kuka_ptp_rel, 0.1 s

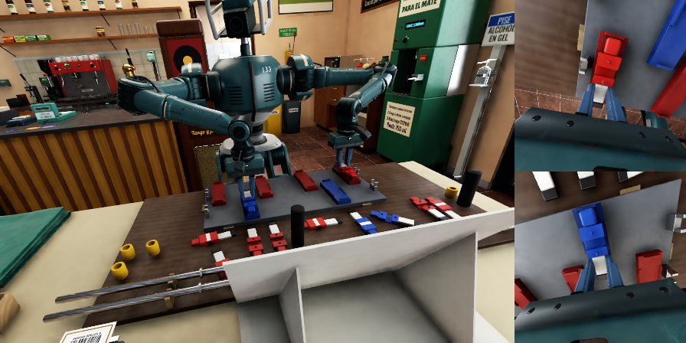R joints 96 27 -112 104 -88 70 76, 415 -83 62, -2 0 -100, 0 -100 0, 21. L joints 85 76 -103 131 -101 79 57, 314 290 67, -3 0 -100, 1 -100 0, 21. Torso joints 379. Base. Camera 1054 -136 438, -90 13 -43, 17 98 -7

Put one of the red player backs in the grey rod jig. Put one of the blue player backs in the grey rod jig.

R: PTP_REL {A1 -0.05, A2 0.33, A3 -0.28, A4 0.73, A5 -1.03, A6 -0.58, A7 0.69}
R: GRIP(0.2)
L: PTP_REL {A1 -0.24, A2 -0.09, A3 -0.11, A4 -0.27, A5 -0.23, A6 -0.25, A7 -0.12}
L: GRIP(0.0)
